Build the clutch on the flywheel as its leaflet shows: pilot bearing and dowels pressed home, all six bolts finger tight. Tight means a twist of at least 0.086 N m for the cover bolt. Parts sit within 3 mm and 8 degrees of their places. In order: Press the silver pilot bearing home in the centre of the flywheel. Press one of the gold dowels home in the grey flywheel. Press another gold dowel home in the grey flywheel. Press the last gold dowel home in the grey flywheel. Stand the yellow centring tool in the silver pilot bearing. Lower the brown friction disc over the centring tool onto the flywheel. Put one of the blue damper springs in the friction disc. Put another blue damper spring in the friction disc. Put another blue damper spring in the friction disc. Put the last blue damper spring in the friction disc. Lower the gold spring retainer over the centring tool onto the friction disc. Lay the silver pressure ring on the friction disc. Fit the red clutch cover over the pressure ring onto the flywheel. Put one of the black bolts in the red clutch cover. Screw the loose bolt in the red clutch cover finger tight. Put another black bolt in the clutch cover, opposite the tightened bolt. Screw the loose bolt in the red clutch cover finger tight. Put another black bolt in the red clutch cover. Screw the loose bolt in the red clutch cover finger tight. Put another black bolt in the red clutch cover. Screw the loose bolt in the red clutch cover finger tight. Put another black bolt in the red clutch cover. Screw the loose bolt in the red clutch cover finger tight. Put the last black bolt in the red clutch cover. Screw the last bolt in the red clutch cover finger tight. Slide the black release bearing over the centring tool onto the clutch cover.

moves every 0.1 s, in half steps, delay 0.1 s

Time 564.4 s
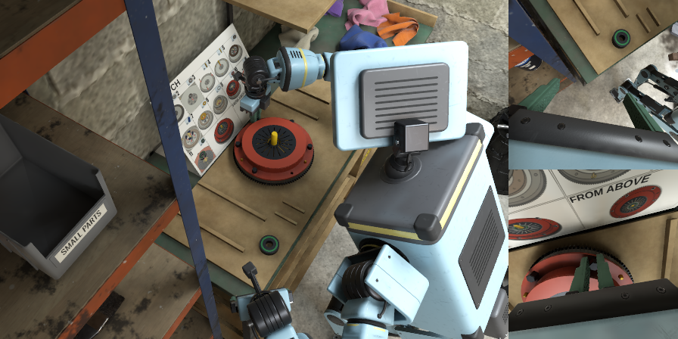C555 R499794505499600500556500583014e576747515 L502773347491588547598499520110e545766268

R503500504500574500500e502488502
R503500504500576500500e502488502
R505498503500576500500e503496504
R504498501500572500500e503500504
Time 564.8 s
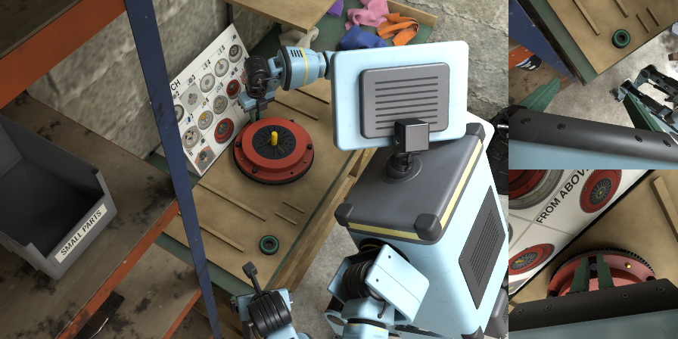C555 R500795506500600501590500545014e576745515 L502773347491588547598499520110e545766268

R504498501500566500500e503498504
R504498499500550500500
R502498500500524500500
R500498500500506500514
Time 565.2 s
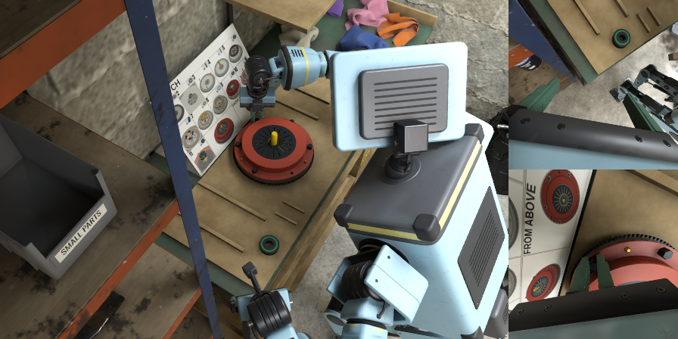C555 R500795506500600501600500499014e577745516 L502773347491588547598499520110e545767269

R500498500500500500507
hold
hold
hold
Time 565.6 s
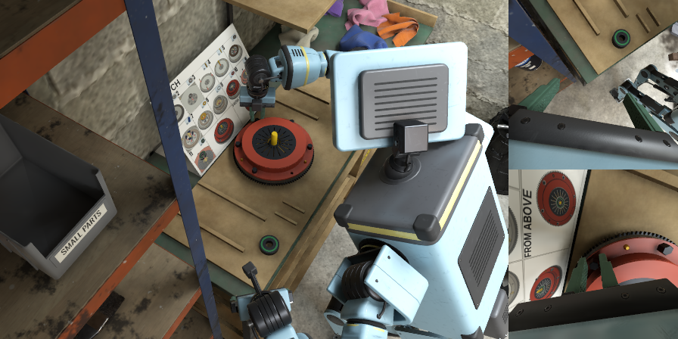C555 R500794506500600501600500496021e577745516 L502773347491588547598499520110e545766269

hold
R500502500500484500500
R498502500500456500500
R496500499500436500500
R495498497500428500500
